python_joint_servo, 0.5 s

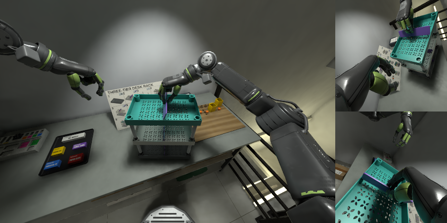R joints 81 25 -63 77 114 -72 -40, 508 8 380, -7 28 -96, 1 96 28, 0, tips 14 40 125, 23 54 126, 6 55 125, -10 43 56, -22 42 51. L joints 92 66 -58 105 100 -85 1, 454 277 452, 0 -1 -100, -77 64 0, 23, tips 15 -28 124, 24 -66 125, 6 -66 125, -10 -40 66, -22 -39 59. Torso joints 476. Base. Head 0 43. Camera 107 2 690, 73 0 -68, 0 -100 0
right.servo_j([1.418, 0.441, -1.095, 1.349, 1.986, -1.256, -0.700])
right.gripper.move(0.000)
right.move_thumb(0.014, 0.040, 0.125)
right.move_index(0.023, 0.054, 0.126)
right.move_middle(0.006, 0.055, 0.125)
right.move_ring(-0.010, 0.043, 0.056)
right.move_little(-0.022, 0.042, 0.051)
left.servo_j([1.605, 1.156, -1.013, 1.825, 1.737, -1.485, 0.025])
left.gripper.move(0.023)
left.move_thumb(0.015, -0.028, 0.124)
left.move_index(0.024, -0.066, 0.125)
left.move_middle(0.006, -0.066, 0.125)
left.move_ring(-0.010, -0.040, 0.066)
left.move_little(-0.022, -0.039, 0.059)
torso.move(0.476)
base.move(0.000, 0.000, 0.000)
head.move(0.000, 0.749)

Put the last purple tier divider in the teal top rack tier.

right.servo_j([1.570, 0.307, -1.234, 1.238, 1.898, -1.389, -0.600])
right.move_thumb(0.015, 0.049, 0.122)
right.move_index(0.023, 0.049, 0.124)
right.move_middle(0.006, 0.051, 0.123)
right.move_little(-0.021, 0.041, 0.051)
left.servo_j([1.603, 1.159, -1.013, 1.829, 1.736, -1.482, 0.026])
left.gripper.move(0.024)
left.move_little(-0.022, -0.040, 0.059)
torso.move(0.477)
head.move(0.002, 0.749)
